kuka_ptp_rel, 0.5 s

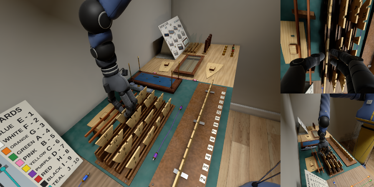R joints 92 12 -127 76 -56 16 -11, 828 -30 108, -10 2 -99, -97 20 10, 16, tips 0 -20 176, 15 18 178, -15 18 178. Torso joints 861. Base. Camera 571 337 509, 34 -73 -59, -93 -34 -12

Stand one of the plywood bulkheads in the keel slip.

GRIP(5.3)
SET_thumb({thumb_x 0.0, thumb_y 5.7, thumb_z -0.3})
SET_index({index_x 0.0, index_y -5.3, index_z -0.7})
SET_middle({middle_x 0.0, middle_y -5.3, middle_z -0.7})
